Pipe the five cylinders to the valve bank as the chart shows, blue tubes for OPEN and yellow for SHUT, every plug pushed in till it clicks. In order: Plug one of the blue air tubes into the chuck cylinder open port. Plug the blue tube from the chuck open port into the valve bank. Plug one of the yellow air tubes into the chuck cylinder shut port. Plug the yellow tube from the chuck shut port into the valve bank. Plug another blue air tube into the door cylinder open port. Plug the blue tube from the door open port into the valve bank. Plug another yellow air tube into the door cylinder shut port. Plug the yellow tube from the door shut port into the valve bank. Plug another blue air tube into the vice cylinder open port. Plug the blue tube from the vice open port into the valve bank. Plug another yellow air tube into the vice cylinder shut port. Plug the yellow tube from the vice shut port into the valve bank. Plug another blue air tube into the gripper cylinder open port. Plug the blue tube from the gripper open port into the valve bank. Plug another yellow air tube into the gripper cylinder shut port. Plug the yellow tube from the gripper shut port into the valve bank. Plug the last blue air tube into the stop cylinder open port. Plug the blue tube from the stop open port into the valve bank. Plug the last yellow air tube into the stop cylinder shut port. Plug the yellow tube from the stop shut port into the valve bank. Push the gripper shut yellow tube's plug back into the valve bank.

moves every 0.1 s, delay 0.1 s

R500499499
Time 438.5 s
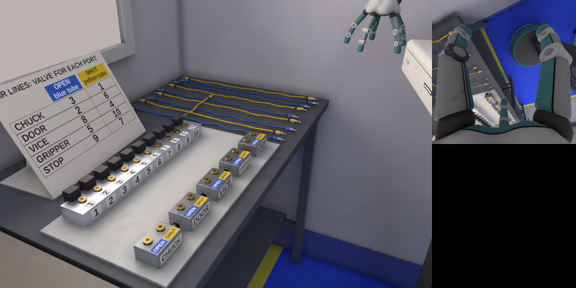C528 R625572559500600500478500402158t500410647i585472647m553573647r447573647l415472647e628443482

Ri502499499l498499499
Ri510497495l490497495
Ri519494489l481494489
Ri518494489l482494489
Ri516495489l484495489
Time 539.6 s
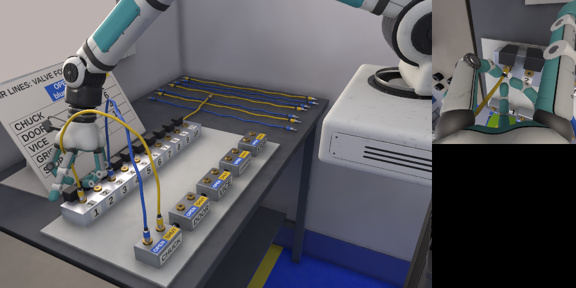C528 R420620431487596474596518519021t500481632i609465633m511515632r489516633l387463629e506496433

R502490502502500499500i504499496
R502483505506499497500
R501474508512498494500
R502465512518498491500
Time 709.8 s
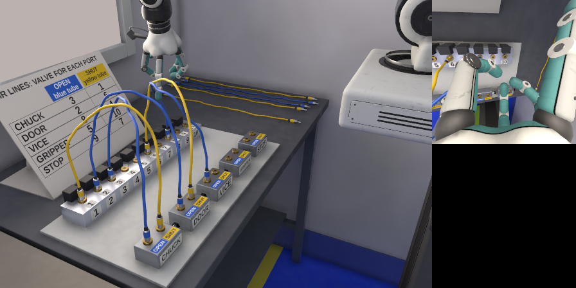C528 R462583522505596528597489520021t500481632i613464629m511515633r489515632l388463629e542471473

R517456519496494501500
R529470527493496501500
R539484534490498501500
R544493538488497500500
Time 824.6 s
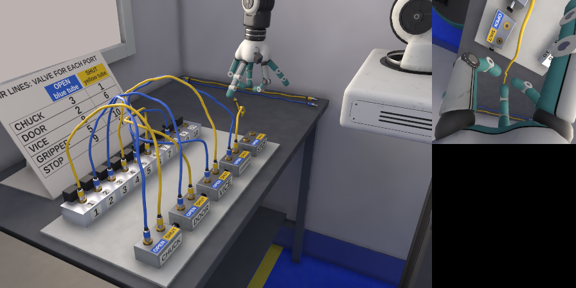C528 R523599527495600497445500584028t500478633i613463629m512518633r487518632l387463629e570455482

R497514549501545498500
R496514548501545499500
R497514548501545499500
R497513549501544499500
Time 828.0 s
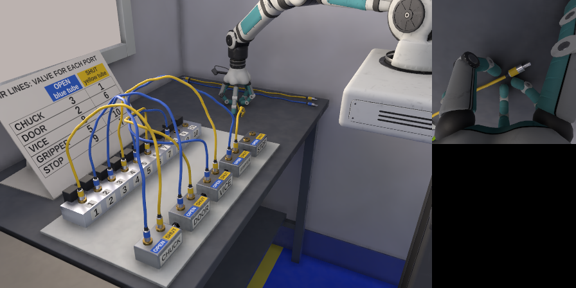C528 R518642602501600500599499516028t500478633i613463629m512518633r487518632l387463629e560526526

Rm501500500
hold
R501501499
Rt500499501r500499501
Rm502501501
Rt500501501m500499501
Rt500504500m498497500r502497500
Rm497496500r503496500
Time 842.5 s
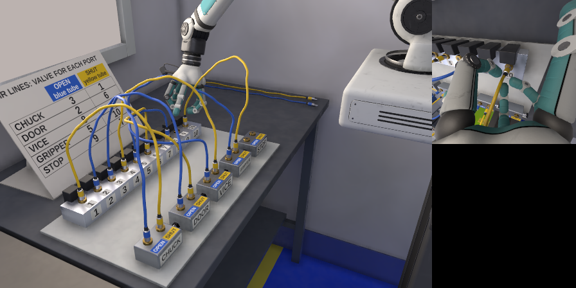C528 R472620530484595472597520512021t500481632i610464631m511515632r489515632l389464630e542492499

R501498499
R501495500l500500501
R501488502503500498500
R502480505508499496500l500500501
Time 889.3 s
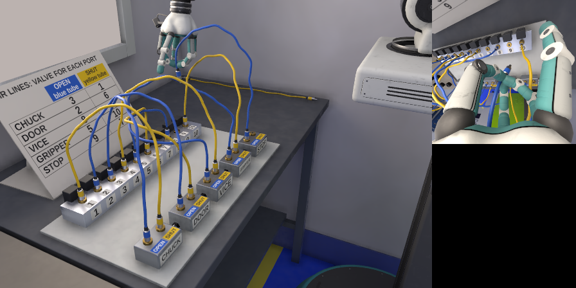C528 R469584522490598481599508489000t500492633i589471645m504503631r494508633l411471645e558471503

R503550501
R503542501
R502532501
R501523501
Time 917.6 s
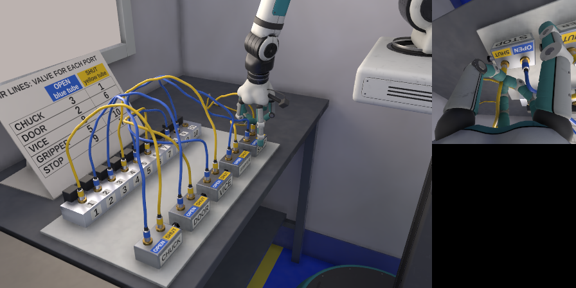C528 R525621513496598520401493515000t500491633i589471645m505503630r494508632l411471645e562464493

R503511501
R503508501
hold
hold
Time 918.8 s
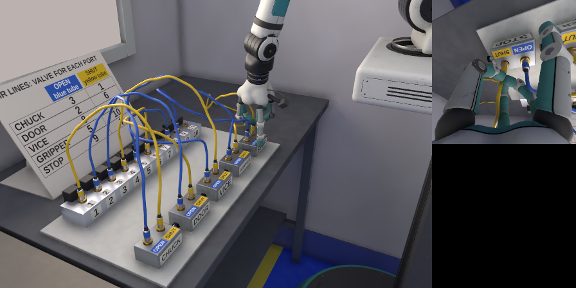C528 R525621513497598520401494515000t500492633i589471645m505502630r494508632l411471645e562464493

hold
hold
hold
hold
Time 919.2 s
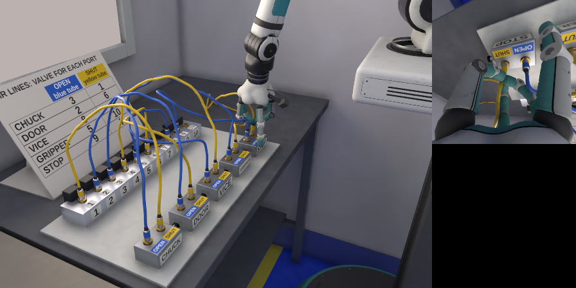C528 R525621513497598520401494515000t500492633i589471645m505502630r494508632l411471645e562464493

hold
Rt500513487i503499498m493495493r508489490l497499498
R501498500t500502494i513496493m500504498r502498496l487496493
R501497500t500490499i513496492m506513502r495507500l487496492
R502494501500500500500t500486501i516495489m508515503r493510501l484495489
R503489505496500500500t500487502i512496491m509515504r492509501l488496491
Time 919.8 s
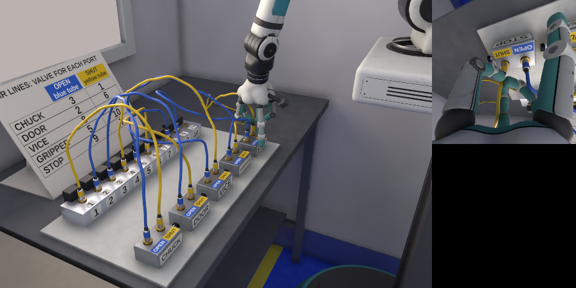C528 R525620513497598520401494515010t500487631i600467639m507509630r492511632l400467639e563464493

R503486509492500501500t500494500i510497492m506510502r496505500l490497492
R504487511491500501500m502503501r498502500l494498495
R505489512491500501500m500499500
R505489513490500501500i503499497m499498500
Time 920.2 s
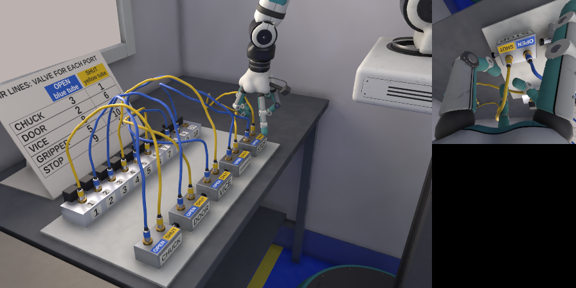C528 R526615516496600509401495516030t500477632i610464631m514520633r487518632l389464631e568460497

R506489513490500501500l499500499
R507488515490500501500
R513480525490500502500
R518471537491502502500m499499499
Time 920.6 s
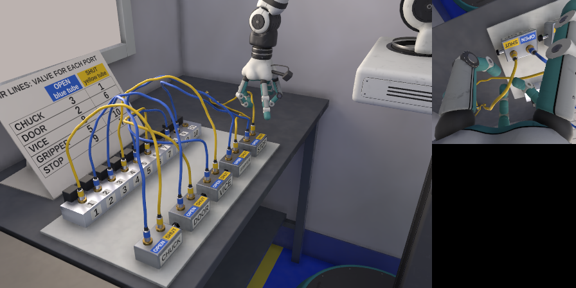C528 R529610523495600493401496517030t500477632i612464630m514519634r487518633l388463630e574458503

R521469545497510500500r501499500
R519472547503518497500
R510477546506528494500
R501482546505537494500
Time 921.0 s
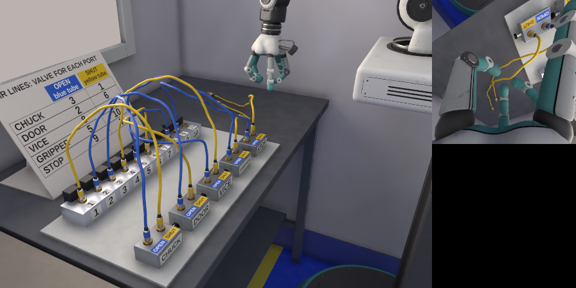C528 R536597542494599492407497536029t500477632i612464630m513518633r487518633l387463629e586453508

R494487545503543495500
R490489544502545497500
R488490543502545498500
R488489542501546498500
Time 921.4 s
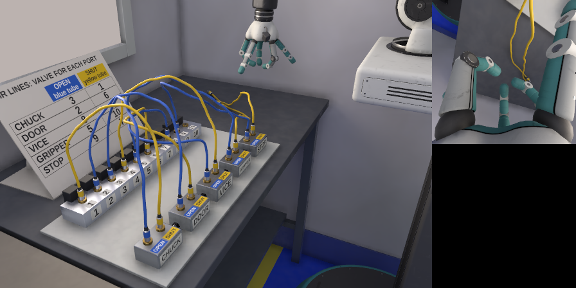C528 R533591562497600499449500586028t500477632i612464630m513518633r487518633l387463629e586455512

R488489542501545498500
R489490539500542498500
R493494524500526499500
R498498508501509500500
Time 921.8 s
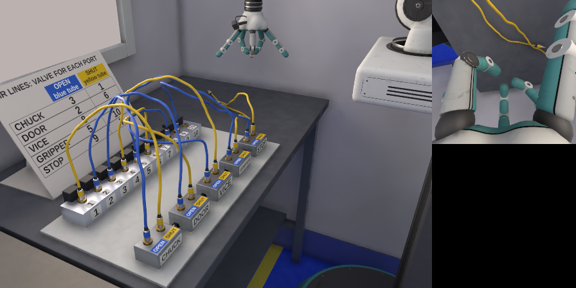C528 R527587580500600499510501599028t500477632i612464630m513518633r487518633l387463629e582461520

hold
hold
R501499499
hold
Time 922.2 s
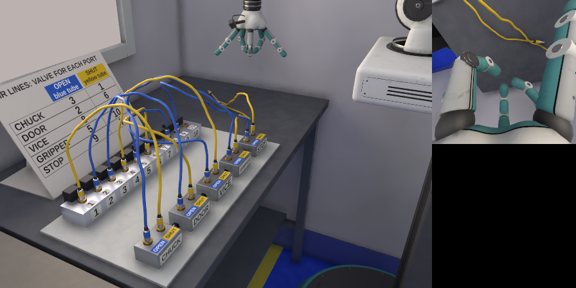C528 R527587580500600500514500599028t500477632i612464630m513518633r487518633l387463629e582462521

hold
hold
R501499499
hold
R501499499
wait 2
R494518515499513496500t500503501i501500499m498497500r502497500
R487536530497527492500t500501500m499499499r501499499
R484543536496530491500m500499500r501499500
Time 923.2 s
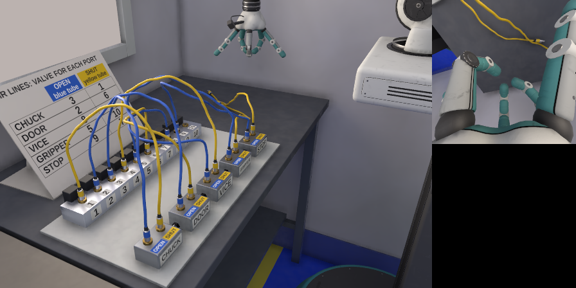C528 R526590583503600500521500598027t500478632i612464630m513517633r488517633l387463629e579465524

R485540534496528492500t500502500m499498500r501499500
R488538530496525493500t500502499m499499499r501498499l501500501
R490537527497522495500t500501500m499500500r500499500l500500499
R490537524498518497500m499500500r500499500l500500499
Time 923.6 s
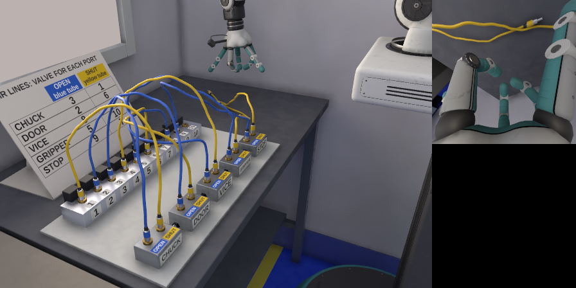C528 R519608597514598489560501580023t500480632i611464631m512515632r489515633l387463629e567491540

R492539519498511498500t500502499i501500499m499498499r501498499l501501501
R495535513499505499500t500501500i502499498m500499500r500500501l499500499
R497520506t500501499i502499498r501499499l500500501
R499505502t500500501i503499497m500500501r500501500l499499500
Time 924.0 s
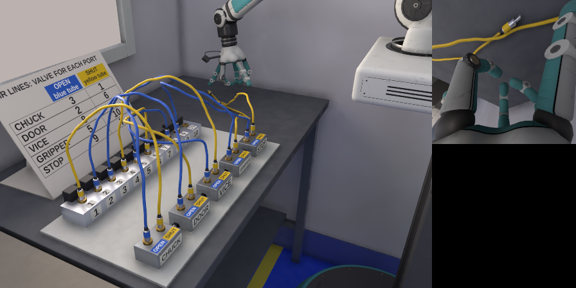C528 R516625606516597482575500567020t500481632i610464632m511515632r490514632l388464630e564517548

Rr500501500
hold
hold
R501511499
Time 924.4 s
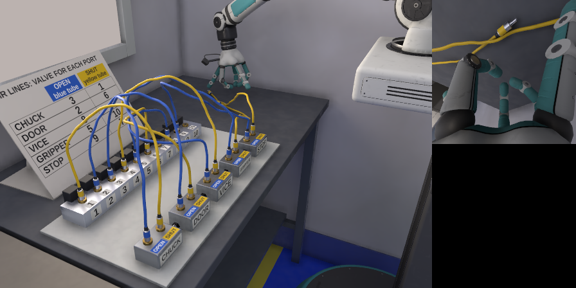C528 R515627607515597483575500567021t500481632i611464631m511515633r490515632l388463630e564519548

R501523499501499501500l498500498
R502523499
R504514499
R512507499l497499497
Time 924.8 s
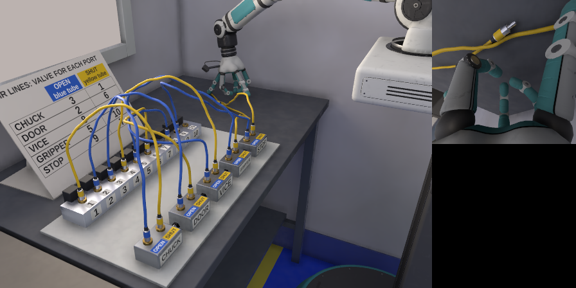C528 R515635607515598483574500567021t500481633i611464631m511515633r489515632l389464631e563524548

R519502499
R522499500
R524499500l498499498
R524499500
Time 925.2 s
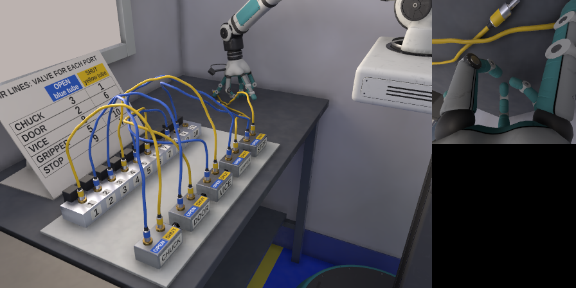C528 R522637607514598484574500567021t500481633i611464631m511515633r489515632l388464630e566519550

R524499500
R524499498l500500499
R524499498i503499497
R524499497
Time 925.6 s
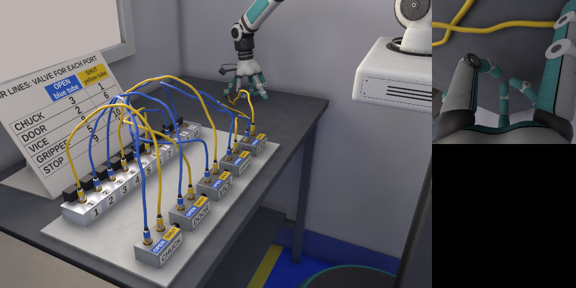C528 R533637607514598484574500567021t500481633i611464631m511515633r489515632l387463629e570512551

R524499496i502499498
R524499496l498499498
R523499496l498499498
R523497497
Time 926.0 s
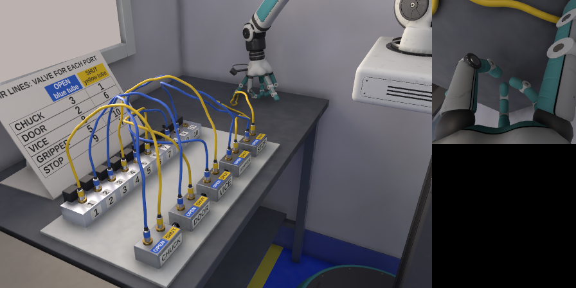C528 R543637606514598484574501567021t500481633i613463629m511515633r489515632l391465633e574506552

R521495497l496499496
R514486498
R505478501500501500500
R490480511502507502500
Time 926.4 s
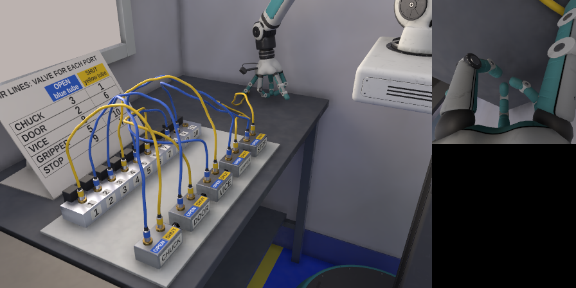C528 R552634605514598484574500567021t500481633i613463629m511515633r489515632l391465633e578501553

R475488521505513503500
R464496530507517504500
R459500535509519505500
R458502537510520505500
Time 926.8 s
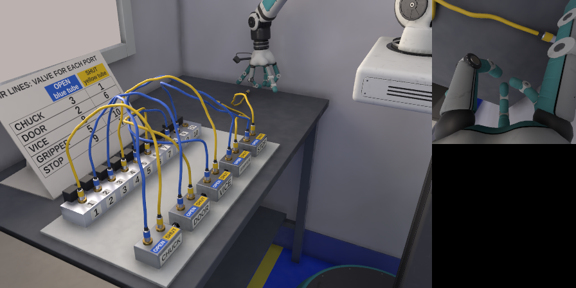C528 R542629614508599488585500553021t500481633i613463629m511515633r489515632l391465633e577503553

R460501534510519505500
R475500521507512504500
R491499507503505502500
hold
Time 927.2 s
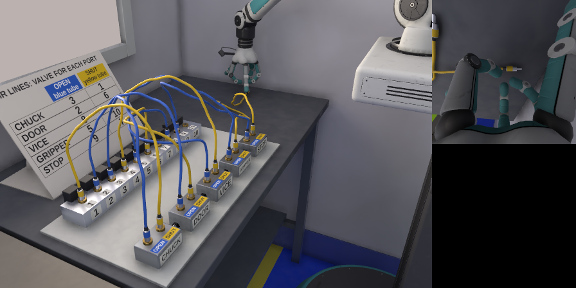C528 R525630628500600499595500530021t500481633i613463629m511515633r489515632l391465633e573515554

R501499499
hold
hold
R502491497500509500500t500498500m501502500r499501500
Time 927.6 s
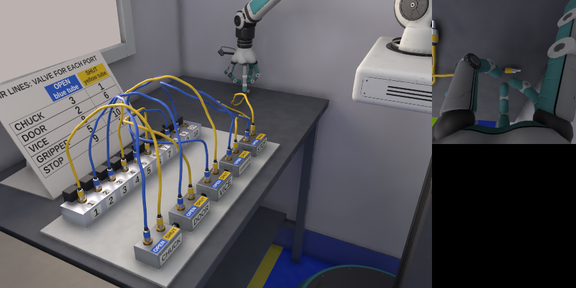C528 R525630629499600500596501529021t500481633i613463629m511515633r489515632l391465633e573515554

R504485495500520500500t500497500m502503500r498503500
R506488493500529500500t500497500
R507496492500533500500
R506506493500528499500
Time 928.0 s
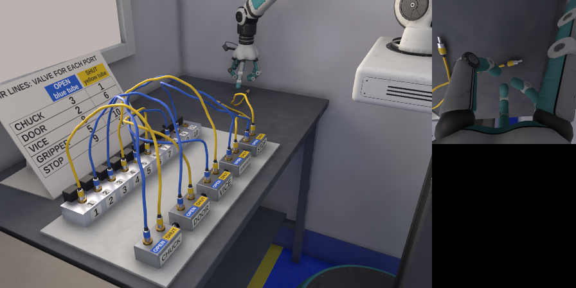C528 R527626626499600500600501495027t500478633i613463629m512517632r488517632l391465633e573510553

R505513495500520499500
R503510496500510500500
R502502498500503501500
hold
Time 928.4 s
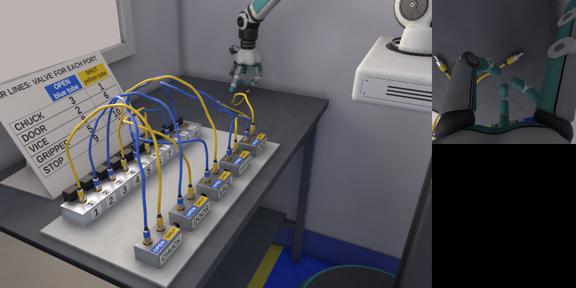C528 R528630625500600500596500471028t500478633i613463629m513518633r487518632l391465633e574510553

R501499499500500500500
hold
hold
hold
R501513499500499500500
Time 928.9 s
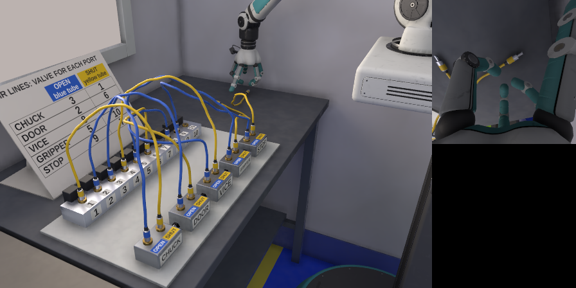C528 R528630625500600500595500470028t500478633i613463629m513518633r487518632l391465633e574510553

R501526499
R501526499500499500500
R500518499
R501512499
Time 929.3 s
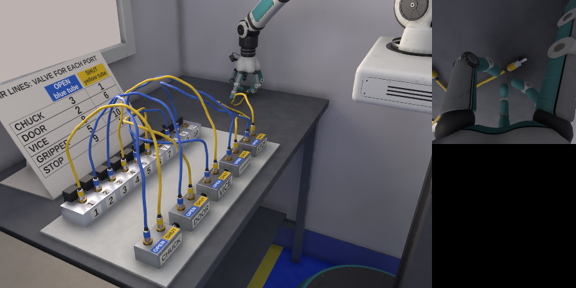C528 R529638625500600500596500471028t500478633i613463629m513518633r487518632l391465633e573517554

R501508499
hold
R500501499
hold
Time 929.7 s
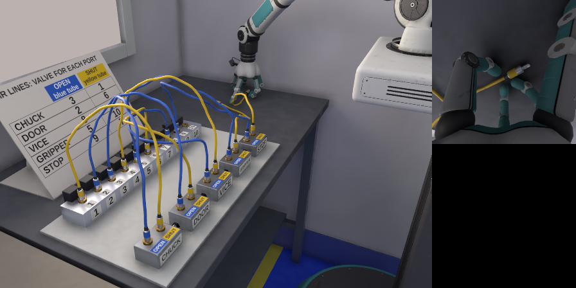C528 R529643625500600500596500472027t500478632i613463629m513517632r488518632l391465633e573520555

Rl495498495
Rr499500501l496499496
Rl496499496
Rt500501501m500499501r500499501l497499497
Rt500504501m498496501r502496501l497499497
Rt500505500
Rt500505500m497496500r503496500
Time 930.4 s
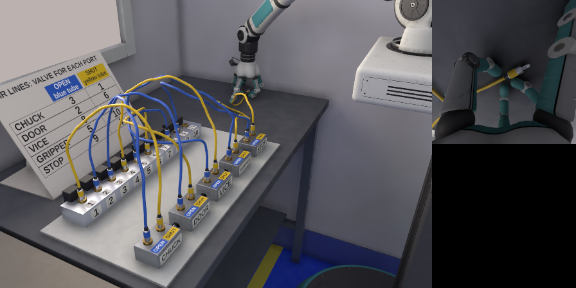C528 R528643625500600500596500472025t500480633i613463629m512516633r488517633l390464632e573520555

Rt500505500m497496500r503496500
Rt500505500m497496500r503496500
Rt500505500m497496500r503496500
Rt500505500m497496500r503496500
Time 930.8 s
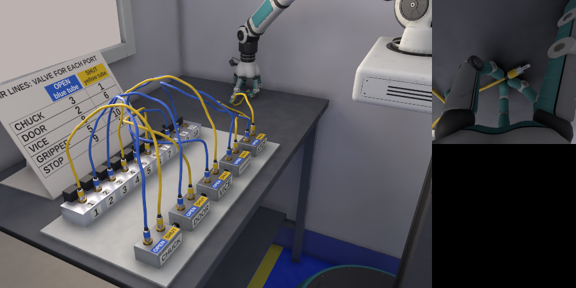C528 R528643625500600500596500472011t500487632i613463629m508511632r492511632l390464632e573520555

Rt500505500m497497500r503496500
Rt500505500m497496500r503496500
Rt500500499m496495500r501499500
Rm497496500
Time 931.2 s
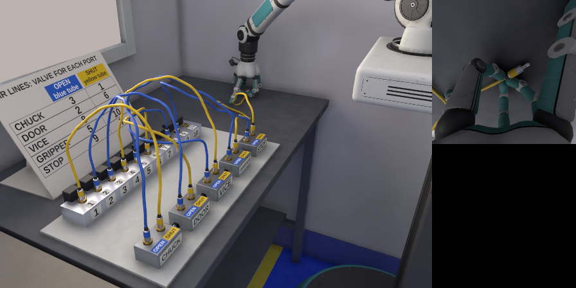C528 R528642625500600500596500472005t500491634i613463629m507509634r493509634l390464632e573520555

Rt500505496i499501501m497497496r503496496l498499498
Rt500510493i496502504m496495494r505493494l501500501
R501500498t500513491i493502506m494493492r507491492l505501504
R501493498t500511492m494493493l507502506
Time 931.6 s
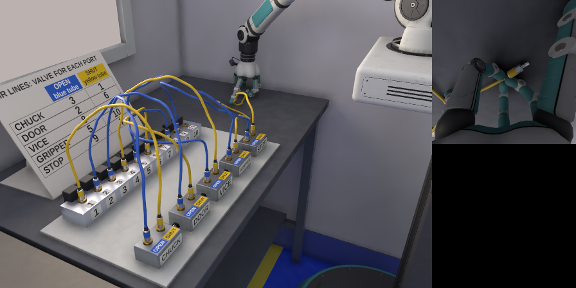C528 R528642625500600500596500472003t500490633i612464630m506507633r493508633l390464632e573520555

R501484499t500509493i494502505m495494494r506493494l507502505
R501474499t500508495i494502505m496495495r505494495l506502505
R500467498500498500500t500505497i494502505m497497497r504496497l505502504
R498465494500493500500i494502504l506502504
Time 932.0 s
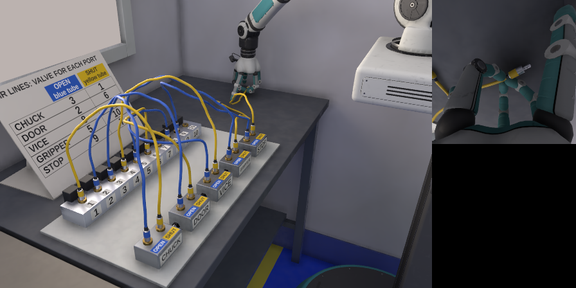C528 R529637625500600500596500472003t500491633i605466636m505507633r493508633l398467638e573515554

R495468488500486500500i497501502l502501502
R491475479500475499500
R487483472500466499500t500506496i497501502m497495496r504495496l501500500
R484488468499460500500t500507495r505495495l501500500
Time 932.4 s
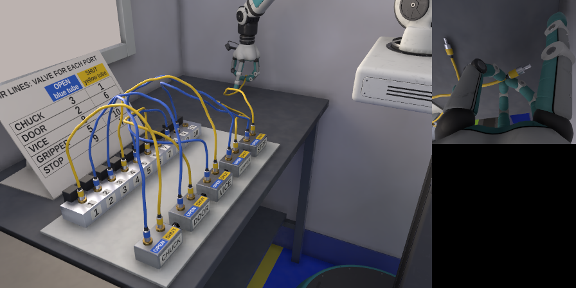C528 R526623620500600500600500494004t500491633i599468640m505508633r493508634l402468641e573502550

R483491465499456500500t500508494m496494495r505494494l501500501
R483492464500454500500t500509493m495493494r506493493l503501502
R483491464500454500500t500509492m495492493r506492493l503501502
R483491464499454500500t500510491r507492492l498500499
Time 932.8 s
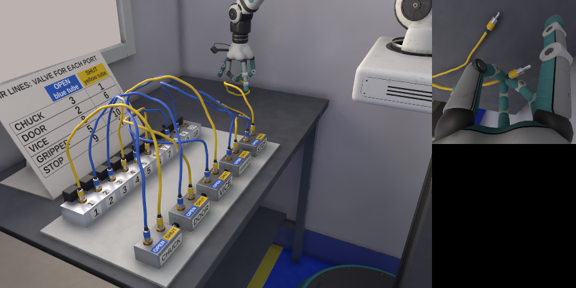C528 R519619605500600500582500557003t500492633i597469642m505508633r493508634l402468642e569493543

R484492465499454500500t500510492
R484492465500454500500
R483492465500455500500
R483492464499455500500
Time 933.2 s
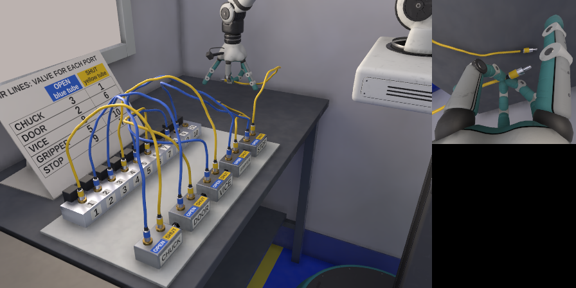C528 R511616589500600500525499597003t500492633i596469642m505508633r493508633l402468642e565486534

R483493464499455500500m495492493
R482496463500457498500
R481502460502460496500
R479509456504464494500
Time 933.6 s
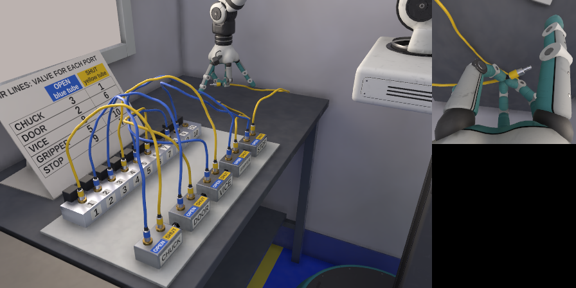C528 R503614573502600501458500591003t500492633i596469642m505508633r493508633l401468641e561482526

R478516453506468492500
R477522451509471492500
R478523453510475493500
R487514470507485496500
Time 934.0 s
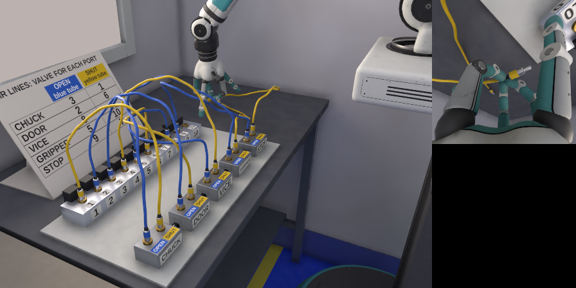C528 R493621553510599513419500558003t500492633i596469642m505508633r493508633l401468641e551485514

Rt500508493m496493494r506493493
R502499501t500507494m496494495r506494494
Rt500505497m498496497r504496497
hold
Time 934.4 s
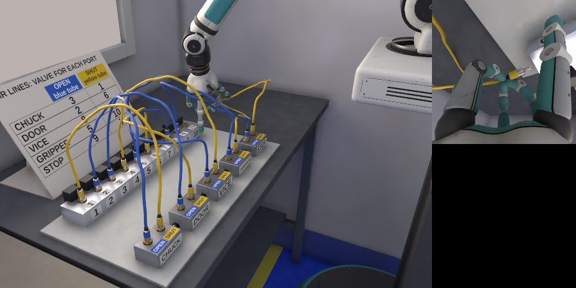C528 R490624546511597521412500547003t500492633i596469642m505508633r493508633l401468641e547488508

Rt500505496r504496496
R501501500500499500500t500505496
R501510502499494499500r504496496l499499499
R501519503498490498500i501500499m498496497l498499498
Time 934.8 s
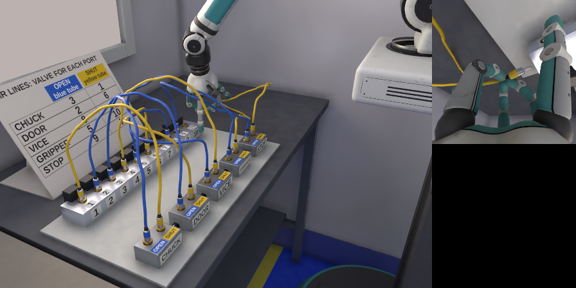C528 R489625546511597521411500547003t500492633i596469642m505508633r493508634l401468641e547488508

R501517502499493498500t500504497i502499498l497499498
R500510500l496499497
R499504496i500500499r503497497l495498496
R498500493500500501500i499501501l496499497
